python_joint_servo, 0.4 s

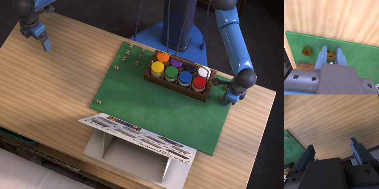R joints 9 31 79 0 -109 2, 602 -302 233, 0 0 -100, -20 -98 0, 94. L joints 42 8 74 8 -88 53, 378 443 24, 2 -17 -99, 100 10 0, 24. Torso joints 815. Base. Camera 1191 489 1614, -38 -21 -90, -48 88 0
right.servo_j([0.163, 0.536, 1.375, -0.004, -1.909, 0.043])
right.gripper.move(0.094)
left.servo_j([0.734, 0.137, 1.295, 0.141, -1.533, 0.920])
left.gripper.move(0.024)
torso.move(0.815)
base.move(0.000, 0.000, 0.000)

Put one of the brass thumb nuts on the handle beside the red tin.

right.servo_j([0.163, 0.535, 1.376, -0.003, -1.909, 0.042])
left.servo_j([0.734, 0.127, 1.348, 0.141, -1.576, 0.926])
left.gripper.move(0.015)
